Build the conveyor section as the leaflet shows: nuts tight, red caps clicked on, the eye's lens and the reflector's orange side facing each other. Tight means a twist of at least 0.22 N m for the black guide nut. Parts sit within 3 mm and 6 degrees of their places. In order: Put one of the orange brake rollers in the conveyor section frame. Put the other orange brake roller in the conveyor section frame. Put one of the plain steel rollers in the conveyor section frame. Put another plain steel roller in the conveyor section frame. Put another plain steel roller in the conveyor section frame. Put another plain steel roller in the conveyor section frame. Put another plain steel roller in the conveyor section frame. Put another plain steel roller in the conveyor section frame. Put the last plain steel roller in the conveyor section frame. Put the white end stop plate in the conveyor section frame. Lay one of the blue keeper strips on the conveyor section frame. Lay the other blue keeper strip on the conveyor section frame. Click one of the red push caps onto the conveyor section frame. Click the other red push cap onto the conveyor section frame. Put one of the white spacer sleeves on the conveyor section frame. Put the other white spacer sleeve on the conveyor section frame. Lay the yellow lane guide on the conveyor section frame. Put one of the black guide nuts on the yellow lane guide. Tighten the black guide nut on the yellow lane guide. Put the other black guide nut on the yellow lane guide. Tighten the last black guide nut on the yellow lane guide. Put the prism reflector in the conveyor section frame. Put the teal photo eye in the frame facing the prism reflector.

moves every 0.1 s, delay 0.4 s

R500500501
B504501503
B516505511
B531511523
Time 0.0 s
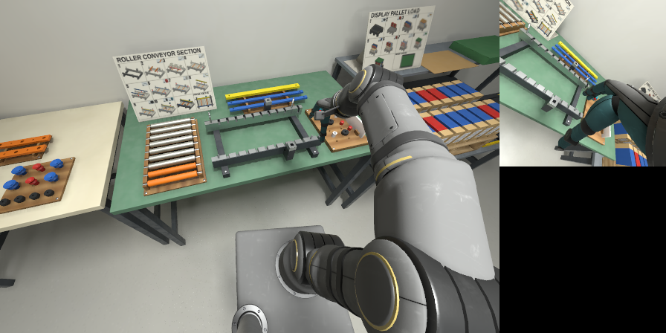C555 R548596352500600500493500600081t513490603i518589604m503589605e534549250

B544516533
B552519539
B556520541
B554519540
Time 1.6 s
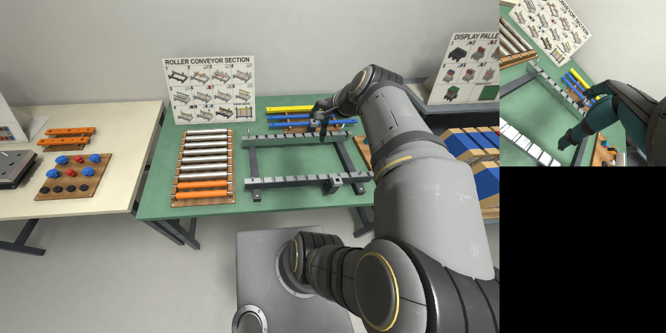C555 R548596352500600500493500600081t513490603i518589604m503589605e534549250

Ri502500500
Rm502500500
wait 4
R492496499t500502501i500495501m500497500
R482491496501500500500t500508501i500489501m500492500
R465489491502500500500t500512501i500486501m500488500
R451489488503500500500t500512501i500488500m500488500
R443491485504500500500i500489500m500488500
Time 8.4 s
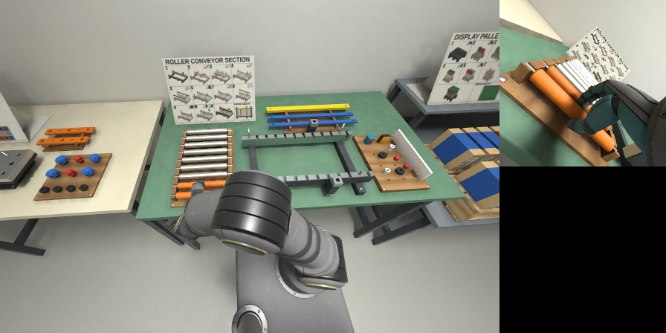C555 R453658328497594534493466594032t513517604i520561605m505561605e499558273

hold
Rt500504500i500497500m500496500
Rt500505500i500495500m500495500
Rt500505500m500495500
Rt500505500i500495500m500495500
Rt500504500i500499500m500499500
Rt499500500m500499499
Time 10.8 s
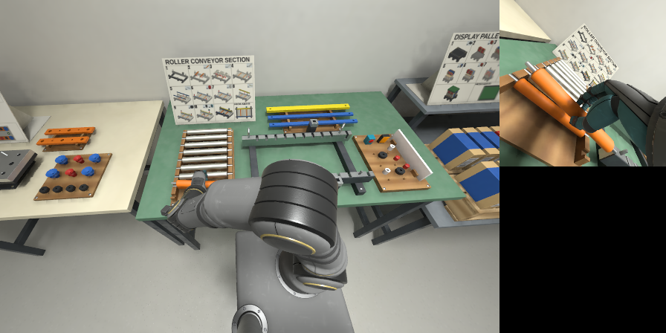C555 R459642331501594533505467594019t513524604i520556605m505555605e512551272

R560496532497536501500
R560498532498536501500
R559500532498536502500
R560503532498535502500
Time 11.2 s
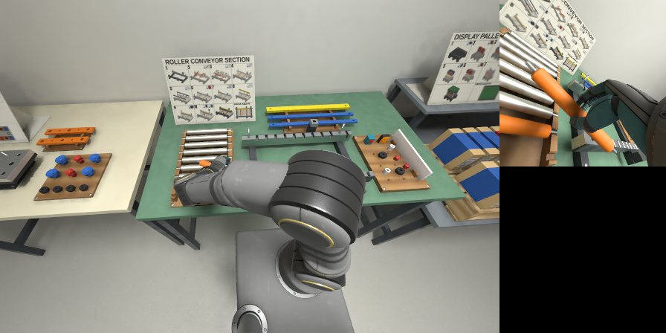C555 R475636340511595528537470588019t513524604i520556605m505555605e517550274

R560506532498535502500
R560509531499535503500
R558512530499534503500e484517532
R553515527500531502500
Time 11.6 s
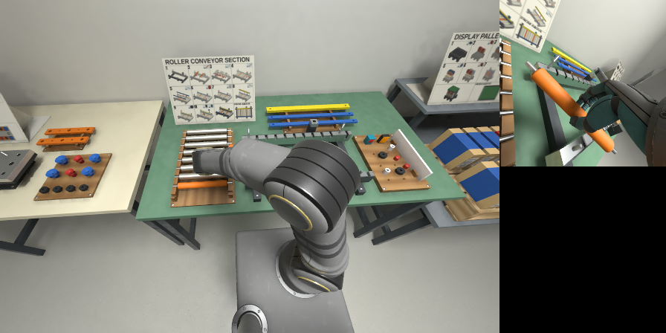C555 R495635350519596518570473566019t513524604i520556605m505555605e516551279

R541518522500524502500
R528518515500516501500
R516513508500508501500
hold
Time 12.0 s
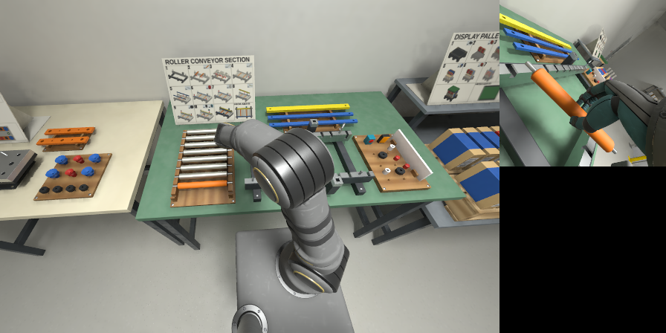C555 R515637360522597508591477534019t513524604i520556605m505555605e512555288

hold
hold
hold
hold
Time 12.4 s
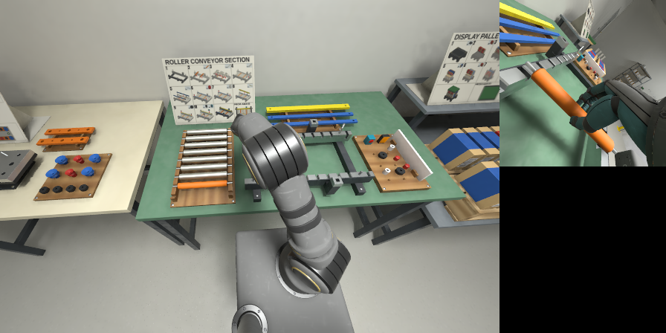C555 R528644366521598501598479507019t513524604i520556605m505555605e508561297

hold
R500499500
R500499499
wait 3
R501500501
R501506502
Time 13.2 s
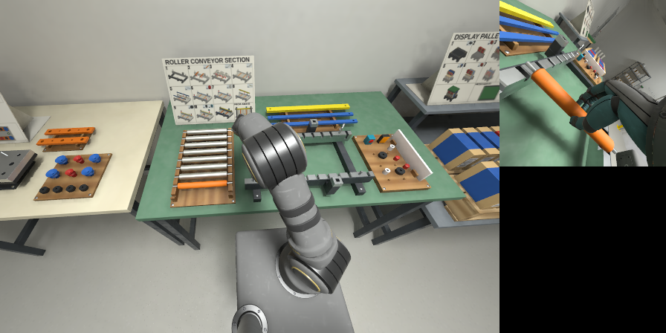C555 R529644366521598501598479507019t513524604i520556605m505555605e508561297

R502513503
R501517503
R501517502
R501511500
R501506500
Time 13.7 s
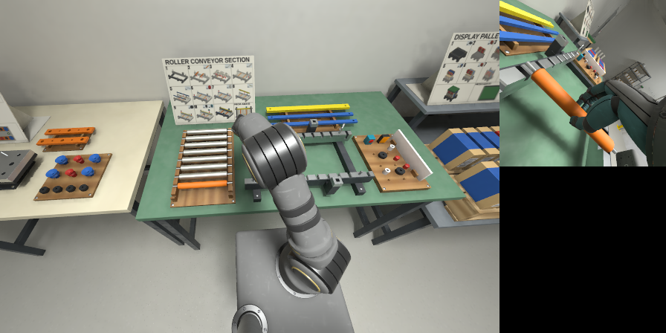C555 R529645366521598501598479507019t513524604i520556605m505555605e508561297

hold
hold
Rt500509497i500496499m500495498
Rt500503500i500499500m500498500
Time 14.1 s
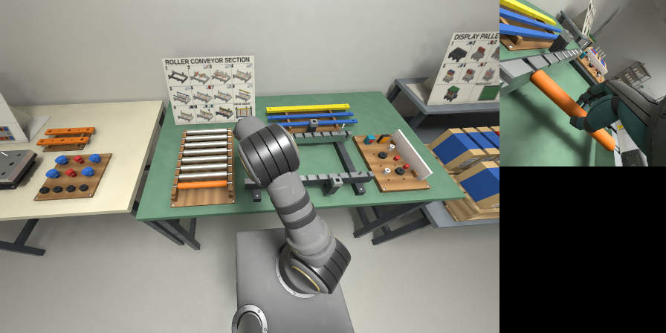C555 R529650367521598501598479507019t513524604i520555605m505555605e506564300

Rt500499500i500501500m500501500
Rt500499500
Rt500499500i500502500m500502500
Rt500498500i500503500m500503500
Rt500497500i500503500m500504500
Rm500502500
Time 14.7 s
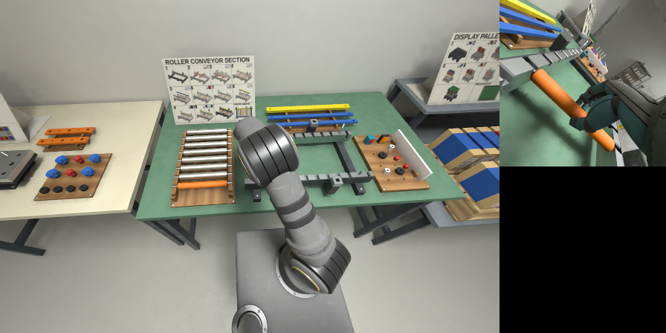C555 R529651367521598501598479507022t513522604i520556605m505556605e506564300

Rt500498500m500502500
Ri500501500
R500498500t500499500
R500491500
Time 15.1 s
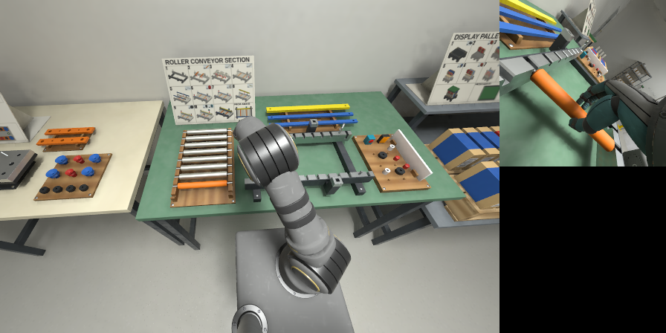C555 R529651367521598501598479507027t512520604i520559605m505560605e506564300

R500482500
R495477498500497500500
R488476495500492499500
R473480489500483498500
R459485484500475498500
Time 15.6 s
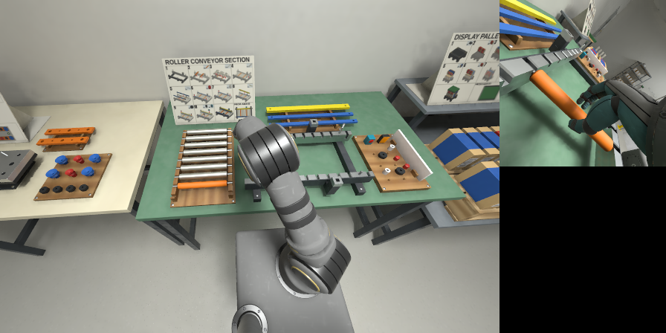C555 R529649367521598501598479507030t512518604i520561605m505561605e506564300

R447491479501469498500
R441496477501466497500
R439499476501464497500
R439501476501464497500
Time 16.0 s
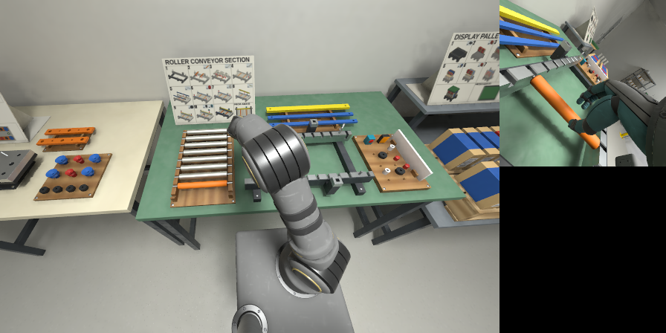C555 R524642365522598504596478518030t512518604i520561605m505561605e508560295

R439503476502463498500
R440505475502464498500
R439506475503464499500
R439507476503464499500
